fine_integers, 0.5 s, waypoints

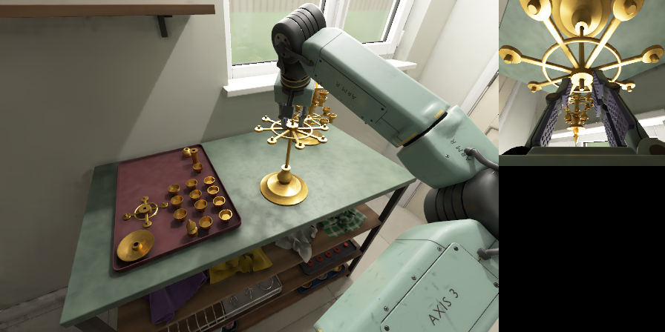R 774 -127 266, 47 -16 -87, 34 94 1, 31. Base. Camera 242 -1 521, 79 -1 -62, -1 -100 0
77430,-12679,26633,4600,25846,-1060,3100,0,0,0

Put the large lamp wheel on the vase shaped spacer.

77530,-12697,19138,4597,25829,-1045,2170,-2,8,2
